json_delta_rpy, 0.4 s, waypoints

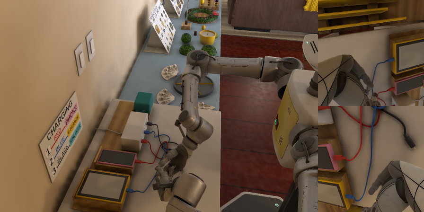R 575 193 894, 65 76 -8, -2 -9 -100, 16, tips 15 28 134, 16 73 136, 6 47 80, -11 43 71. L 565 267 965, 49 -85 -19, 2 -21 98, 16, tips 15 -28 134, 16 -74 136, 7 -47 80, -11 -44 71. Base. Camera 461 921 1805, 12 -77 -63, -98 -17 2

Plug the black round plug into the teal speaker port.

{"right": {"position": {"x": -10.2, "y": -5.0, "z": 11.1}, "thumb": {"thumb_x": 0.0, "thumb_y": -0.4, "thumb_z": 0.0}, "index": {"index_x": -0.3, "index_y": -0.1, "index_z": -0.1}, "middle": {"middle_x": -0.1, "middle_y": 0.0, "middle_z": -0.1}, "ring": {"ring_x": 0.0, "ring_y": 0.0, "ring_z": 0.1}}, "left": {"position": {"x": 0.1, "y": 0.3, "z": -0.4}, "thumb": {"thumb_x": 0.0, "thumb_y": -0.8, "thumb_z": 0.2}, "index": {"index_x": -0.2, "index_y": 0.0, "index_z": -0.1}, "middle": {"middle_x": -0.1, "middle_y": -0.1, "middle_z": -0.3}, "ring": {"ring_x": 0.0, "ring_y": -0.2, "ring_z": -0.2}}, "base": {"forward": 0.1, "left": -0.1, "turn_left": 0.0}}
